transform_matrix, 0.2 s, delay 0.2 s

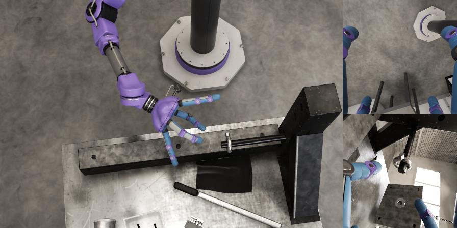R 740 -463 271, 82 54 -20, 46 -40 79, 99, tips 0 -60 179, 143 0 160, 0 59 179, -146 0 158. L 328 363 459, 0 0 -100, 0 -100 0, 195, tips 0 110 179, 110 0 179, 0 -110 179, -110 0 179. Camera 1147 -743 1872, -30 13 -94, 46 89 -2
right matrix: -0.348 0.458 0.818 0.740 0.743 -0.398 0.539 -0.463 0.572 0.795 -0.202 0.271; gripper: 0.099; thumb: 0.000 -0.060 0.179; index: 0.143 0.000 0.160; middle: 0.000 0.059 0.179; ring: -0.146 0.000 0.158
left matrix: 1.000 0.001 0.001 0.328 0.001 -1.000 -0.003 0.363 0.001 0.003 -1.000 0.459; gripper: 0.195; thumb: 0.000 0.110 0.179; index: 0.110 0.000 0.179; middle: 0.000 -0.110 0.179; ring: -0.110 0.000 0.179

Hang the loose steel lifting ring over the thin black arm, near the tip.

right matrix: -0.351 0.459 0.816 0.738 0.741 -0.397 0.542 -0.467 0.572 0.795 -0.200 0.272; index: 0.147 0.000 0.156; ring: -0.146 0.000 0.157
left matrix: 1.000 0.000 0.000 0.329 0.000 -1.000 0.000 0.363 0.000 0.000 -1.000 0.459
